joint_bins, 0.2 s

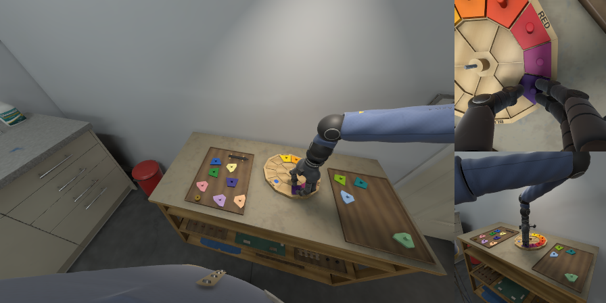R joints 105 35 -121 119 -65 -1 -52, 645 -160 50, 1 0 -100, -73 -68 0, 20, tips 0 -23 177, 15 19 178, -15 20 178. Torso joints 709. Base. Camera 133 23 707, 67 25 -70, 35 -94 0

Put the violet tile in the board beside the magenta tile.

132 128 127 129 128 131 130 33 128 130 128 128 128 128 128 128 128 128 128 128 128
